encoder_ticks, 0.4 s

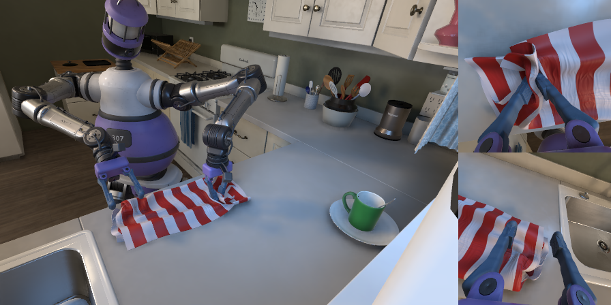R joints 96 -12 -104 65 46 -30 -115, 594 263 1004, 61 66 -44, 74 -68 0, 62. L joints -29 116 14 101 106 -68 64, 447 495 937, 6 6 -100, 71 -70 0, 3. Torso joints 189. Camera 1100 587 1471, -87 -9 -49, -14 99 7
3137,1914,870,2790,2567,1701,738,62,1720,3367,2212,3197,3249,1277,2777,3,189

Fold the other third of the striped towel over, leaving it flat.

3137,1914,870,2791,2568,1701,738,62,1729,3365,2206,3199,3246,1270,2776,25,189
